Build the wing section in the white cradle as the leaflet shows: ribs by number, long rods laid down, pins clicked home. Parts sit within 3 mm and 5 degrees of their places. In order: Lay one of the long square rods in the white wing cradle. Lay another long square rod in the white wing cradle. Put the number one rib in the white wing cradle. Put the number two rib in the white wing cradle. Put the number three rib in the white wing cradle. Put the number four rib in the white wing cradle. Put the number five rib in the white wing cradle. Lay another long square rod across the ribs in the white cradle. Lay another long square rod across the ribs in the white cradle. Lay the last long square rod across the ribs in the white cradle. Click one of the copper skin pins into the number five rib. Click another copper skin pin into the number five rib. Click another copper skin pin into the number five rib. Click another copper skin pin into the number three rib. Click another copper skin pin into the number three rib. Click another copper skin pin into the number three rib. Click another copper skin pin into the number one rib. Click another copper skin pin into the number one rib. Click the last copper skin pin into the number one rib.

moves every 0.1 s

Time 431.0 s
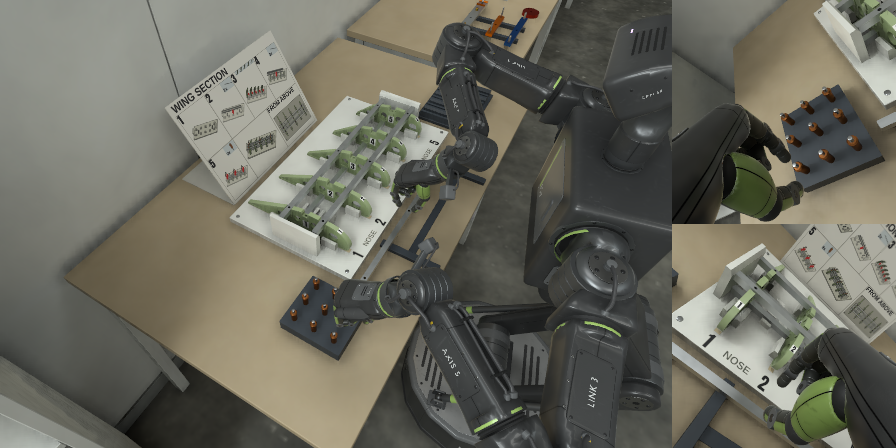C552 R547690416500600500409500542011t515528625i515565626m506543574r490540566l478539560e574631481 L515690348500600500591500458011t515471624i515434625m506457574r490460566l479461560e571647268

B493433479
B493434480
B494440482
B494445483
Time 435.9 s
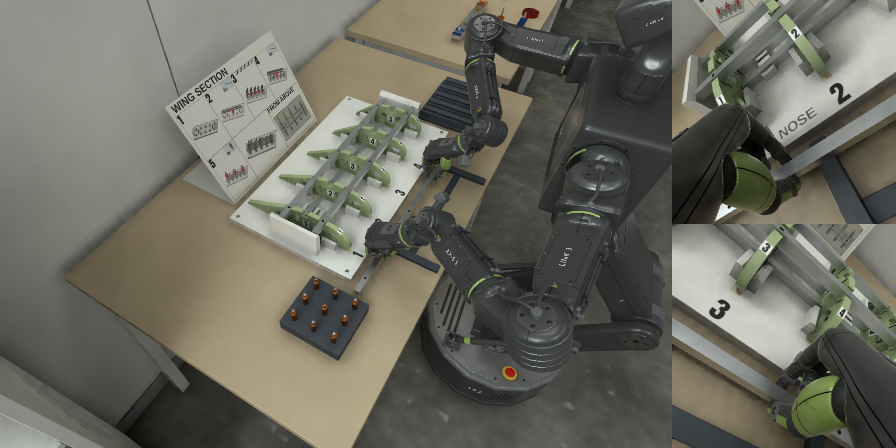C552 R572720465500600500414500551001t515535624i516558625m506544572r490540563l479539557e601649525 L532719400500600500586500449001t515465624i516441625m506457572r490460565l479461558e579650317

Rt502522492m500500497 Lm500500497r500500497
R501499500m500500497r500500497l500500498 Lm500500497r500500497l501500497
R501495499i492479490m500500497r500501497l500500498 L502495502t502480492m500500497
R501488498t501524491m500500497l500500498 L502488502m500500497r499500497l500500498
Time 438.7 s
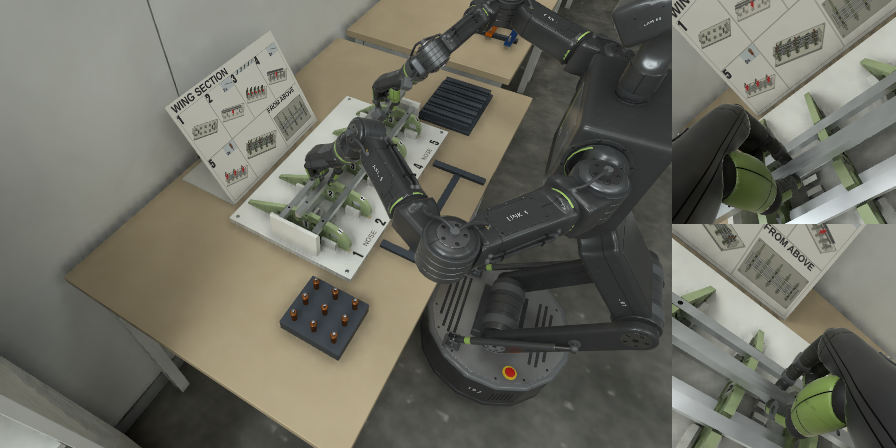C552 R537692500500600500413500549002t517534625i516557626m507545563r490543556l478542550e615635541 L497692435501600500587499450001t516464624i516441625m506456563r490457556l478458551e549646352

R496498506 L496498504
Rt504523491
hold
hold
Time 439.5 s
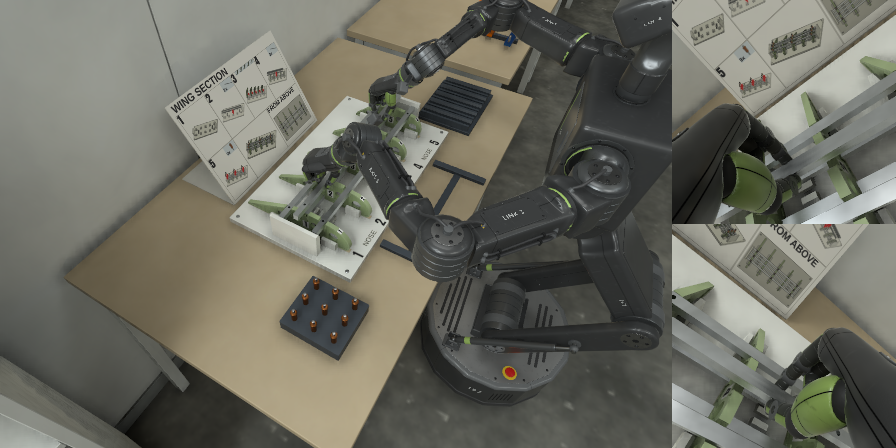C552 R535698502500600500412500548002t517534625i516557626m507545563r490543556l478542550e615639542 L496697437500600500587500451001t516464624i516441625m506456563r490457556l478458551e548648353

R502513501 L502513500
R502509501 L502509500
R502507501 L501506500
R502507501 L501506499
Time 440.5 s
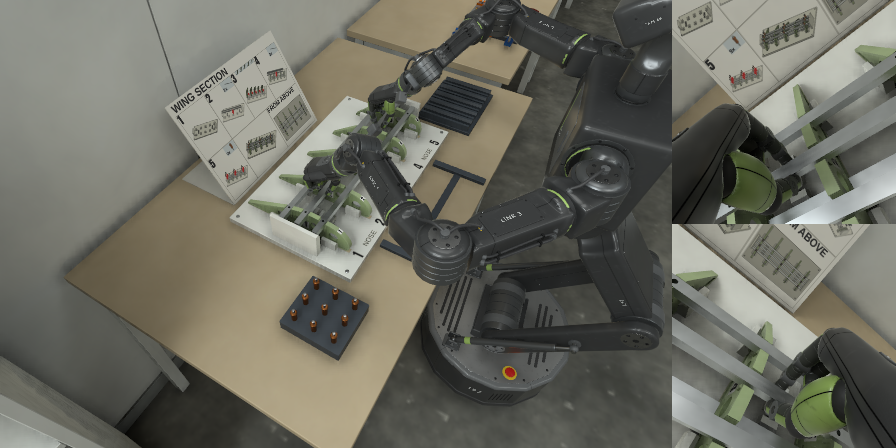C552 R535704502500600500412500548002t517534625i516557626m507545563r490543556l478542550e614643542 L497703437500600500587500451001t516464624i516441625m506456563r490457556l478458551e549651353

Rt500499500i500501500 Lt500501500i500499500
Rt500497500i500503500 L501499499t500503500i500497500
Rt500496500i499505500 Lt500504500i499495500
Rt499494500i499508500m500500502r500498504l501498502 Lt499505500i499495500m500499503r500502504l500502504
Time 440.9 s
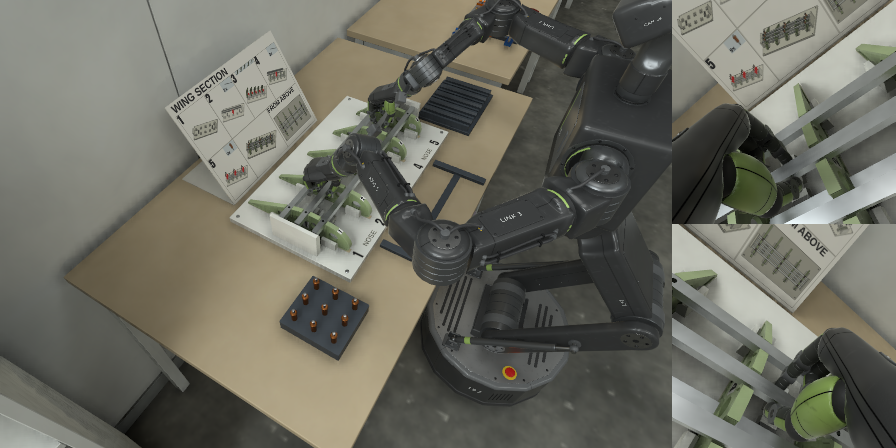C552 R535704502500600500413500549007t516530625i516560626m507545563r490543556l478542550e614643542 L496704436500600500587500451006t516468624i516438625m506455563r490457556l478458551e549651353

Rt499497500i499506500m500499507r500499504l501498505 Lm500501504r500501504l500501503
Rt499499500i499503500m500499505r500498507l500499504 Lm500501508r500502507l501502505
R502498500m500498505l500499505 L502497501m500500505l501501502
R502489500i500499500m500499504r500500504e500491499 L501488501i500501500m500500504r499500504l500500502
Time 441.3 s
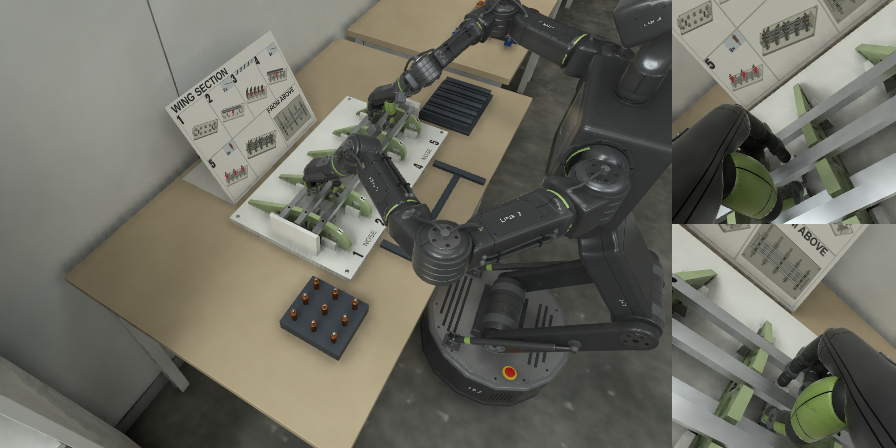C552 R535704502500600500413500549012t515527625i515566626m507543569r490540562l478540555e614643542 L497703437500600500587500451012t515471624i515434625m507456570r490459563l479460555e549651353

R501478500t500501500r500500502l501500504 L501478501m500500502r500500502l500500502
R501470499r500500502l501500502 L502471500m500500502r500500502
R502468499m500501502 L502469500m500500502l500500502
R502472500r500500501l500500501 L502473500m500500502r500500501l500500502e500488501
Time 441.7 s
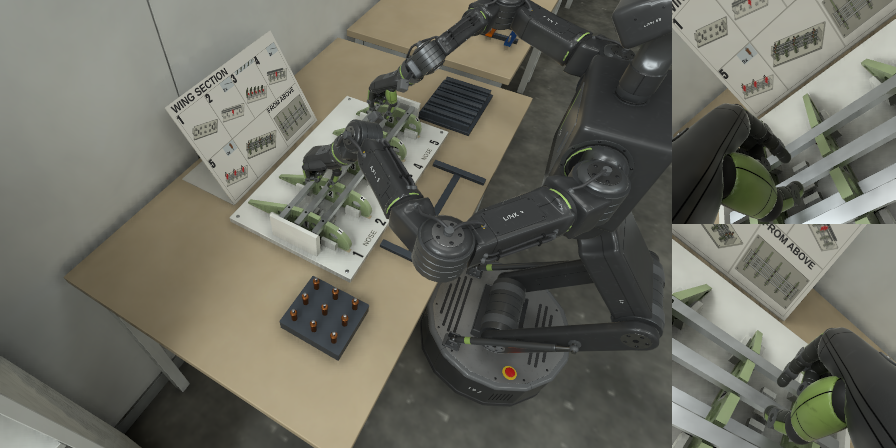C552 R535693502500600500413500549011t515528625i515566626m507543572r490540565l479539559e615637542 L497693437500600500587500451011t515472624i515435625m507456572r490459565l478460558e549647353

R501480501 L501480501e499490503
R501489501m499501501 L501489501m500500501e499494503
R501496500
Rm500500501 Ll501501501
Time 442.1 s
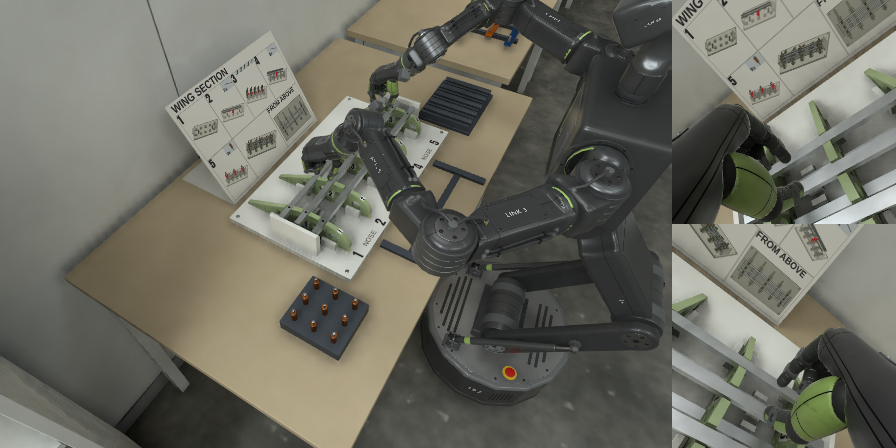C552 R535688502500600500413500549011t515528625i515565626m506544574r490540566l478539560e616634542 L497688437500600500587500451011t515472624i515435625m507457574r490459566l478460559e548644353

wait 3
Lt500501500i500498500m499500501
Lt499510502i500488502m499499511
Lt499524502i501475502m498491532
Lt500533500i504468500m498463547
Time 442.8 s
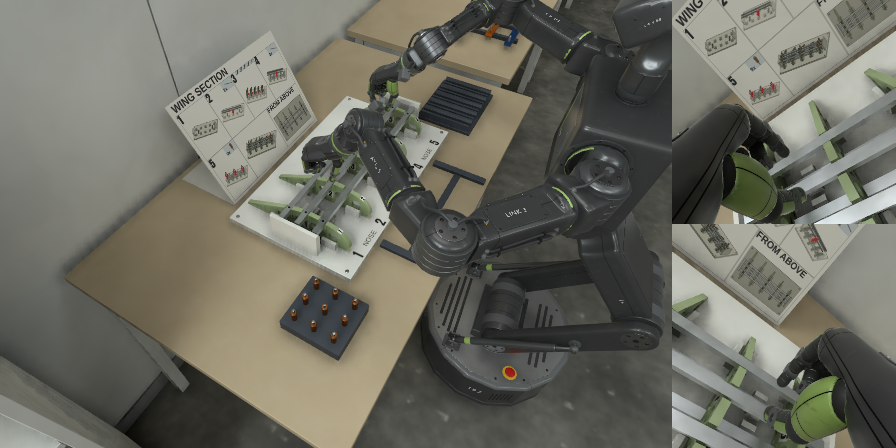C552 R535688502500600500413500549011t515528625i515565626m507543574r490540566l478539560e616634542 L497688437500600500587500451028t514482626i515422628m506456588r490459566l479461560e548644353

Lt501530497i506474497m500441538
Li507484497m502456519
Lm502472502
Lt500503499m501489499
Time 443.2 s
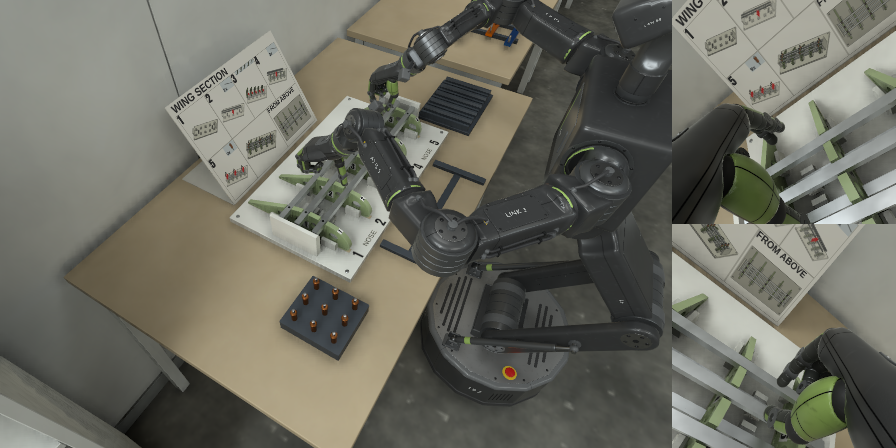C552 R535688502500600500413500549011t515528625i515565626m507543574r490540566l478539560e616634542 L497688437500600500587500451096t515511623i523395625m506401627r490459566l479461560e548644353

hold
hold
hold
R508497509 L501498492500502501500t500486502i500510501m500509500
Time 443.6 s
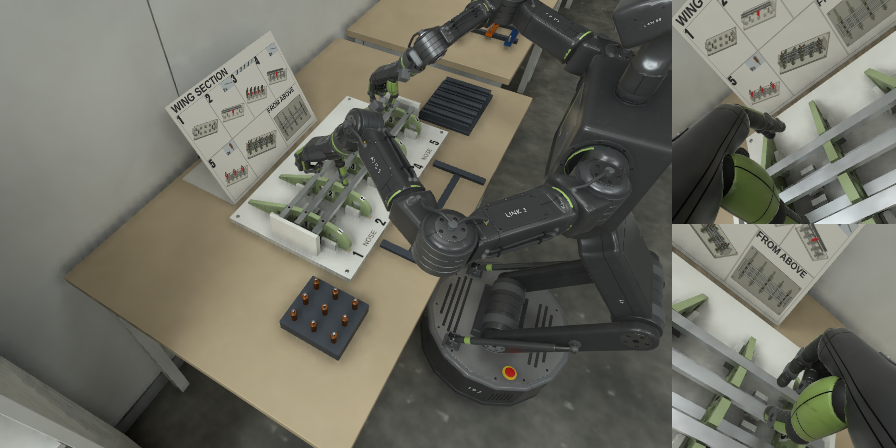C552 R535688502500600500413500549011t515528625i515565626m507543574r490540566l478539560e616634542 L497688437500600500587500450096t515512623i523396625m506395626r490459566l479461560e548644353

R515494518 L501497484500506501500t500483502i500512501m500511500
R523493528500499500500e527498520 L501497474500509501500t500485501i500511500m500511500
R529493535e536498524 L500497468500512501500t500490499i500509499m500511499
R533493541500499500500e544500526 L500498463500514501500t500490500i500510500m500511500
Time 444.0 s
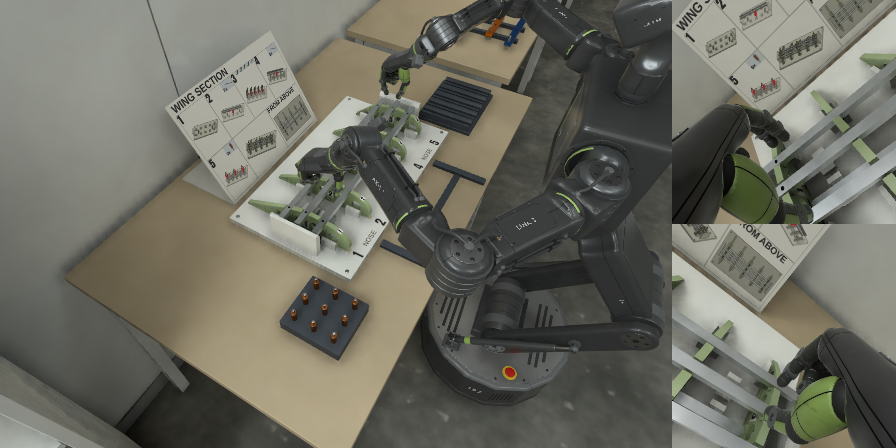C552 R545685515499600500412500548011t515528625i515565626m507543574r490540566l478539560e627633550 L496687425499600500578501438067t515492624i523412625m506410625r490459566l479461560e553645344

R533493542500499500500e545502523 L500499461501514501500t500487500i500511500m500512500
R533492543500499500500e547503520 L499499459501514501500t500488500i500512500m500512500
R534492543500499500500e549504517 L498499458500515501500t500491500i500511500m500512500
R534493542 L499498459500515501500t500492500i500511500m500512500
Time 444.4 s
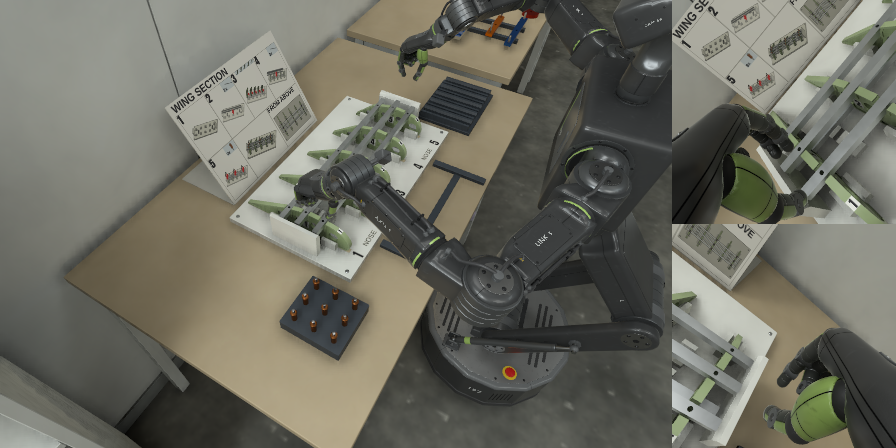C552 R559683534499600500411499546011t515528625i515565626m507543574r490540566l478539560e647635559 L495687407497600502563503423039t515479625i523426626m506425625r490459566l479461560e561647332

R534493542500499499500 L500499460500515501500t500499500i500502500m500501500l500500499
R533492542 L499499460500515502500t500490498i500505499m500504499r500500498l500499498
R534493543500498500500 L499499459500515502500t500499499i500502499m500502499r500500501l500499500
R534493542 L499499459500515501500t500492498i500506499m500507499r500500499l500500499
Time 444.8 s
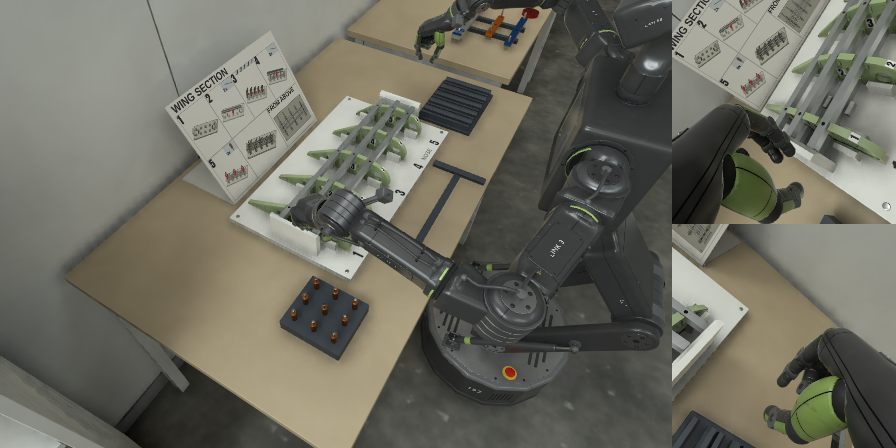C552 R571680550499600500411499545011t515528625i515565626m507543574r490540566l478539560e667638562 L495687392496600503547505412027t515473624i523431625m506430625r490459565l479461559e568648325

R533493542 L499501460500515501500t500502501i500501501m500502501r500500501l500500501
R533493542499499499500 L499508464500513501500t500496500i500501500m500501500
R532493540 L500515470500511501500t500504501i500499500m500499500l500500501
R528494535500499500500 L500520481500507500500t500502500i500499500
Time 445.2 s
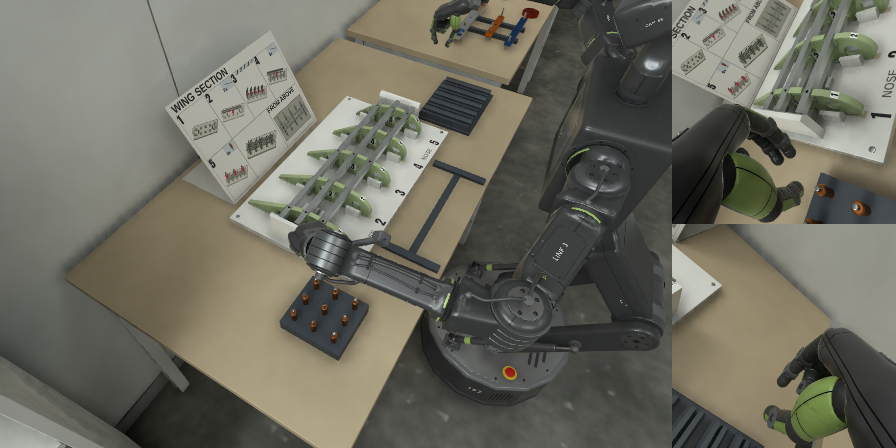C552 R586677570500600500410500544011t515528625i515565626m507543574r490540566l478539560e682642561 L494692375495600505528506404025t515473624i523433625m506432625r490460566l479461560e570649323

R524495530 L500522491499503500500
R519496523 L501519498
R514497516500499500500 L501514500
R507498508 L501507500
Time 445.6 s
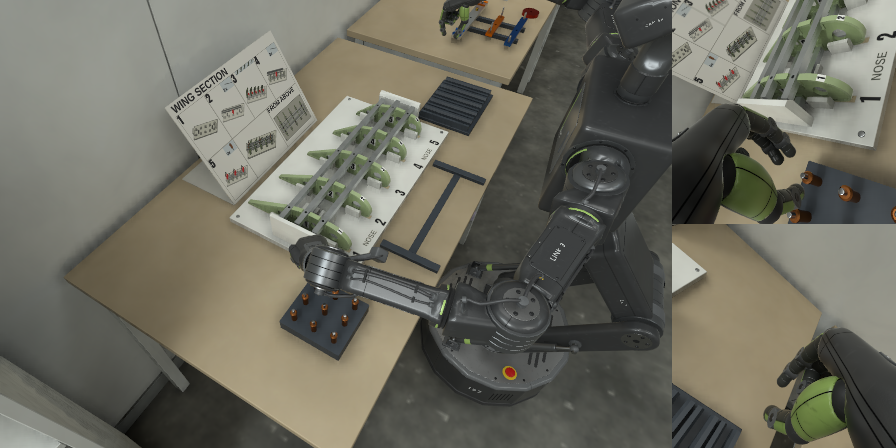C552 R593676579500600500409500542011t515528625i515565626m507543574r490540566l478539560e689644560 L494699374495600505526506404028t515474624i523432625m506432625r490460566l478461560e570651323

R503498502
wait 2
R501499500
hold
L500503500
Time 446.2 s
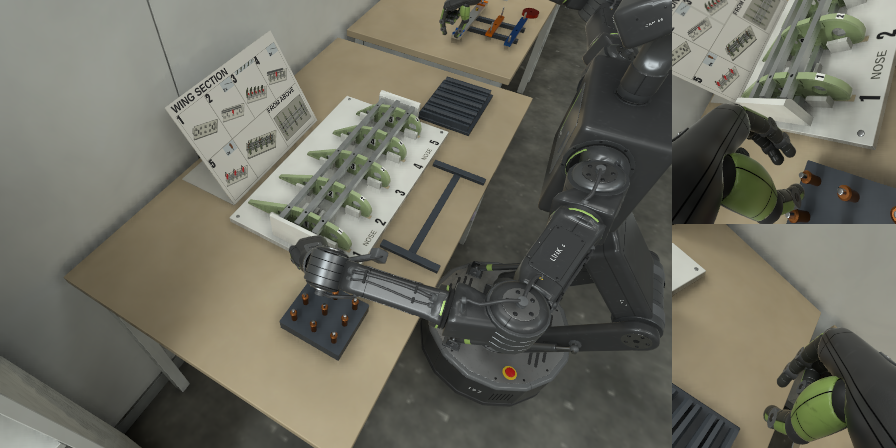C552 R593676580500600500409500542011t515528625i515565626m507543574r490540566l478539560e689644560 L494700374495600505526506404028t515474624i523432625m506432625r490460566l478461560e570651323

L499511501500501500500
L499518501
L500521501
L500519500
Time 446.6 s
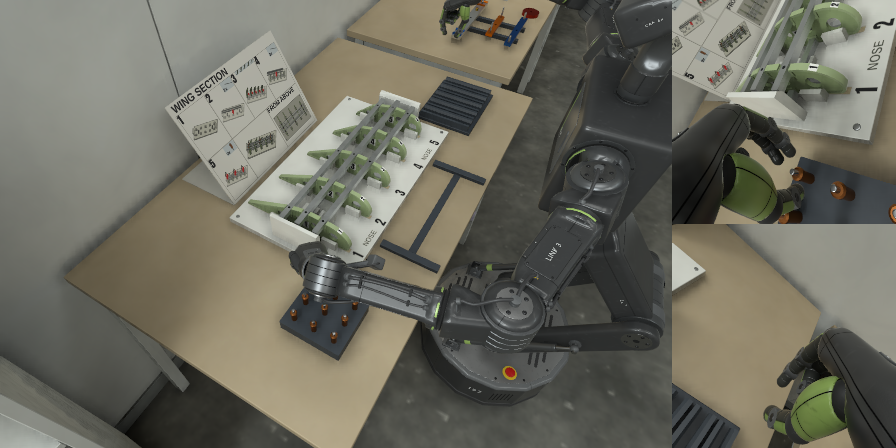C552 R593676580500600500409500542011t515528625i515565626m507543574r490540566l478539560e689644560 L494705375496600505526506404028t515474624i523432625m506432625r490460566l478461560e569653324

L501514500e499500501
L501509500
L501506500
L501505500
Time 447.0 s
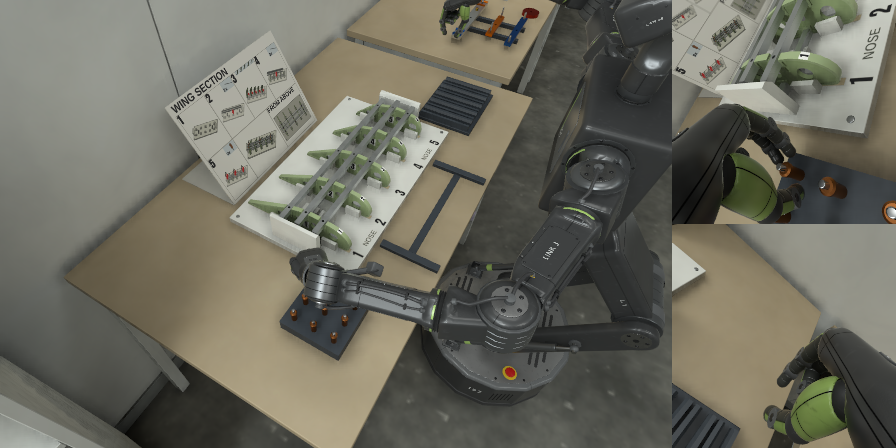C552 R593676580500600500409500542011t515528625i515565626m507543574r490540566l478539560e689644560 L494711375496600505526506404028t515474624i523432625m506432625r490460566l478461560e569653325

L501502499
hold
hold
hold
Lt500496500i500505500m500504500
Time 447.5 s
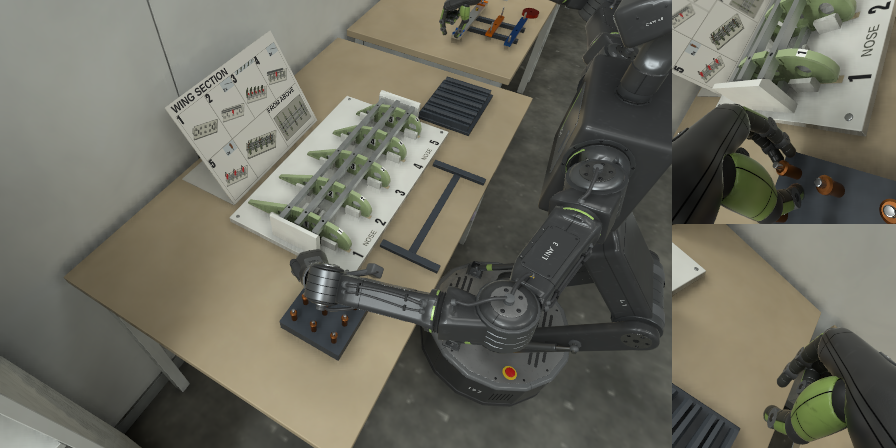C552 R593676580500600500409500542011t515528625i515565626m507543574r490540566l478539560e689644560 L494712375496600505526506404027t515474624i523432625m506432625r490460566l478461560e569653325

hold
Li500505500m500504500
Lt500497500i500505500m500504500
Lt500497500i500505500m500504500
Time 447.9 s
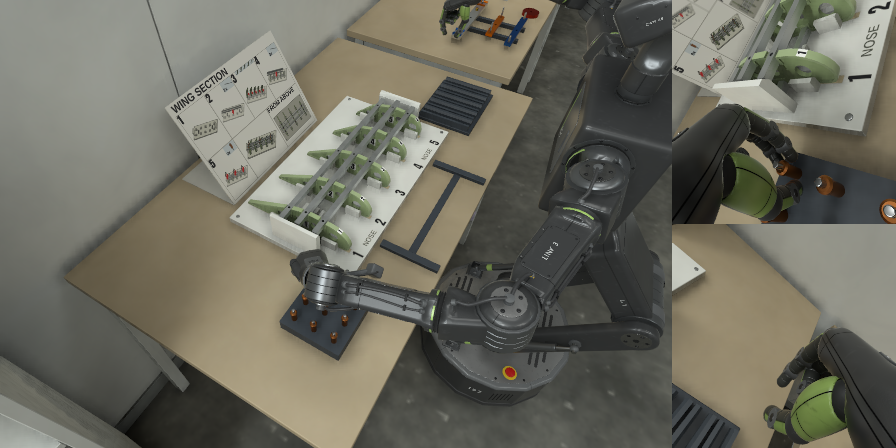C552 R593676580500600500409500542011t515528625i515565626m507543574r490540566l478539560e689644560 L494712375496600505526506404017t515470624i523439625m506437625r490460566l478461560e569653325

Li500505500m500504500
Lt500497500i500505500m500504500
Lt500497501i500503500m500504501
Lt500497501m500504501
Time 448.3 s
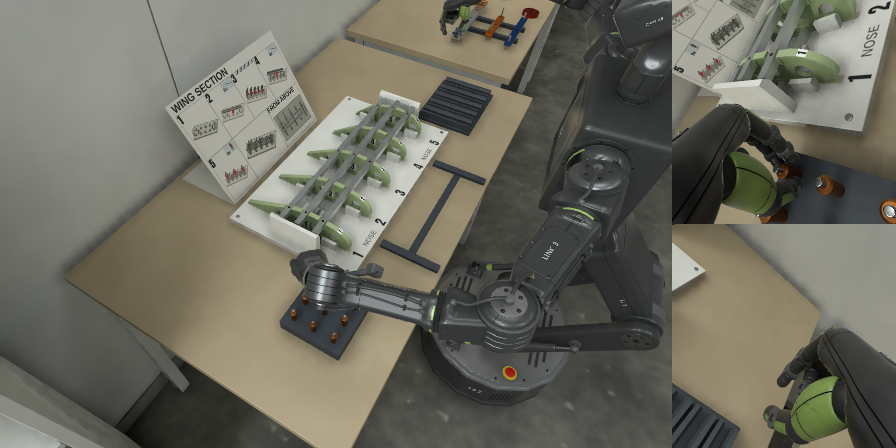C552 R593676580500600500409500542011t515528625i515565626m507543574r490540566l478539560e689644560 L494712375496600505526506404009t515466625i524444626m506442626r490460566l478461560e569653325

Lt500496500m500503500
Lt500496498i500503499
Lt500492497i499505498m500504497r500500498l500500498
L501495500t500489496i499506498m500505497r500500497l501500497
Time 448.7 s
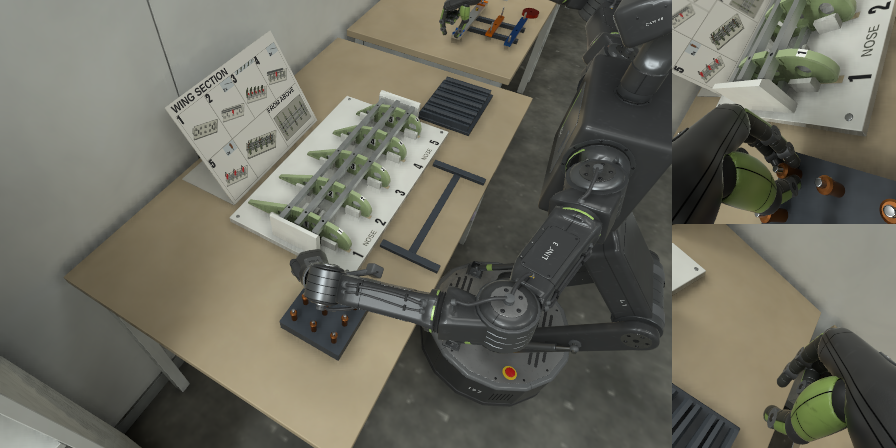C552 R593676580500600500409500542011t515528625i515565626m507543574r490540566l478539560e689644560 L494712375496600505526506404006t516465624i524445625m506443626r490460565l478461559e569653325

L501488500t500491497i499504499
L501478500r500500497l501499497
L501468500r500500497
L501459500l500500498
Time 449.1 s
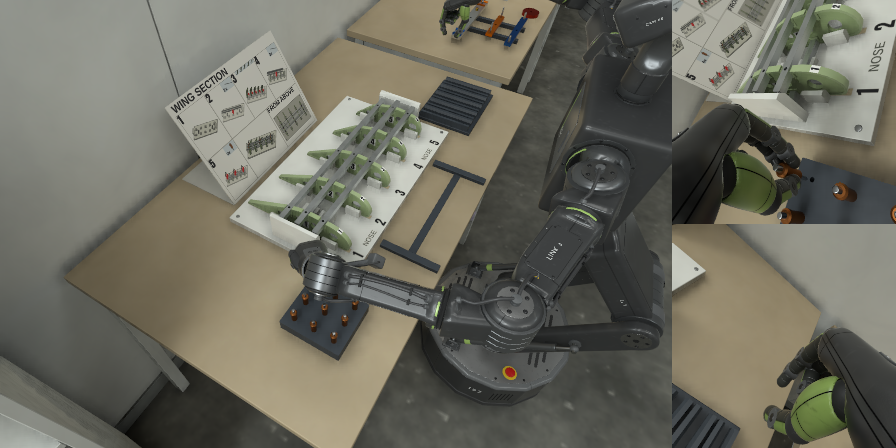C552 R593676580500600500409500542011t515528625i515565626m507543574r490540566l478539560e689644560 L494702375495600505526506404005t515464624i523446625m506443625r490460561l479460555e569652324

L502451501501500500500r500500497l500500498
L504455508
L506467519500501500500r500499497l500499498
L508481525
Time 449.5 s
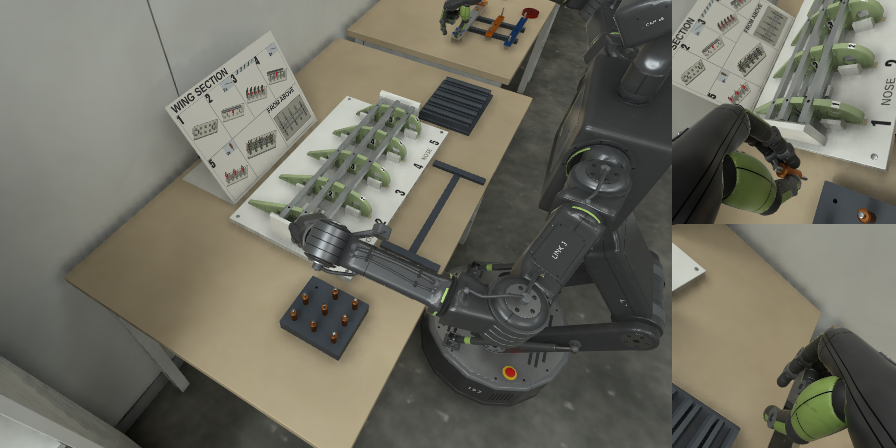C552 R593676580500600500409500542011t515528625i515565626m507543574r490540566l478539560e689644560 L495686380495600505525506403005t515464624i523446625m506443625r491459558l479459553e569649325

L507491524500501500500
L505497516500501500500r499499499l500499498
hold
L501499501
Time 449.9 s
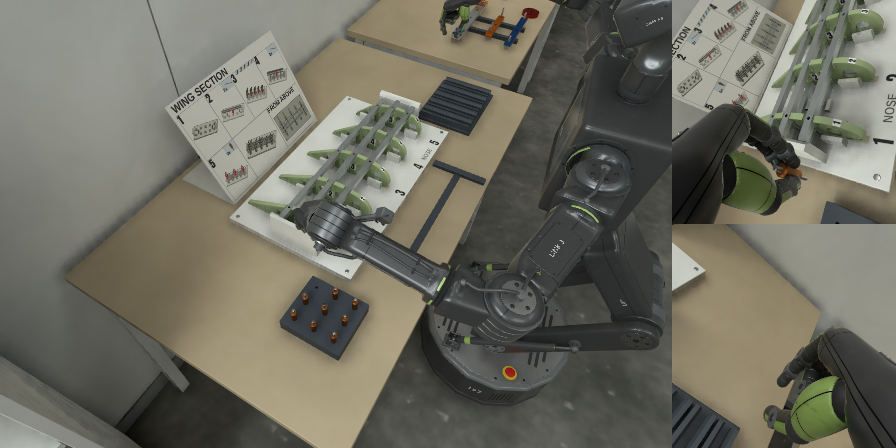C552 R593676580500600500409500542011t515528625i515565626m507543574r490540566l478539560e689644560 L497685386495600505524506403005t515464624i523446625m506443625r490458557l478458551e568648326

Lr500499499
hold
L503499505
L506499515500501500500e497497501
L509498528500502500500e495497504
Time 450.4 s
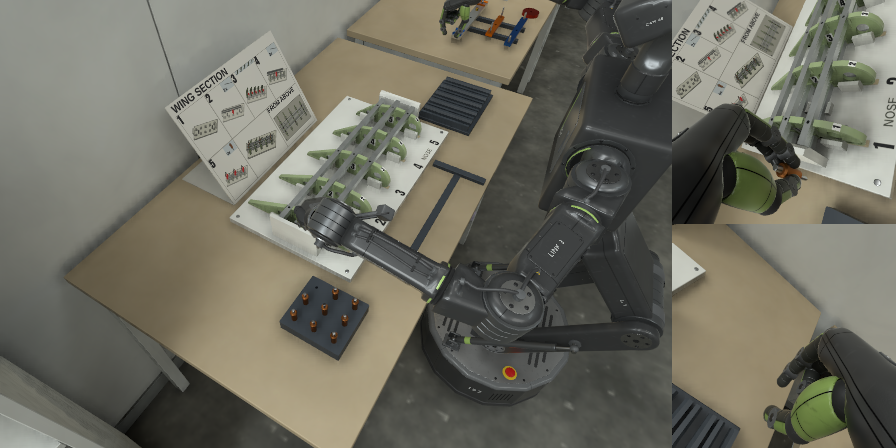C552 R593675580500600500409500542011t515528625i515565626m507543574r490540566l478539560e689644560 L497685389496600505523506403005t515464624i523446625m506443625r490457556l478458551e567648326

L512498539501502500500e491499508
L514499546500502500500e488500512
L515499550500502500500e486500516
L515499551500502500500e484499519
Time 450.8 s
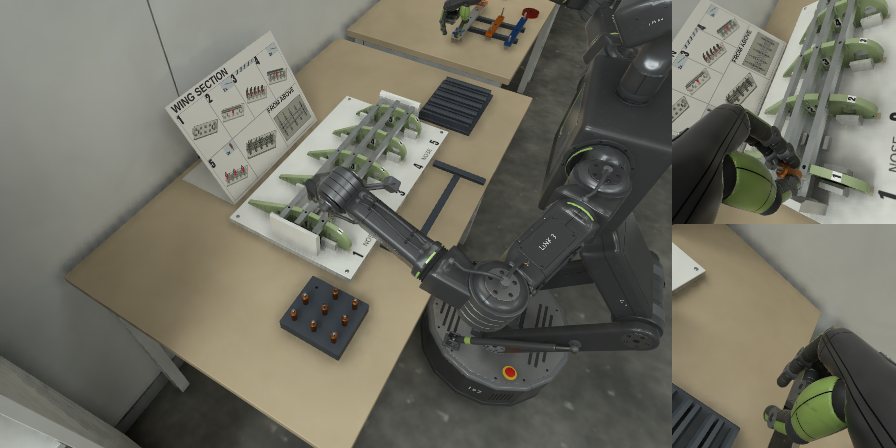C552 R593676580500600500409500542011t515528625i515565626m507543574r490540566l478539560e689644560 L503685408496600505521506402005t515464624i523446625m506443625r490457556l478458551e562648331

L515499550501503500500e482499521
L515498551501503501500e483498524
L516499551500502500500e482498527
L516499551500502500500e482497530
